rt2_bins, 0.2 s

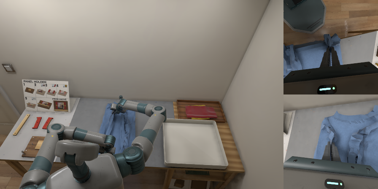R 759 -312 36, 48 24 -84, -34 -84 -43, 5. L 375 -95 34, 15 31 -94, 42 84 34, 8. Base. Camera -331 -94 1349, 65 -30 -70, -40 -92 2

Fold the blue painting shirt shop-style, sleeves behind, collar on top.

0 126 124 127 128 128 128 249 126 125 127 128 128 128 244 128 128 128
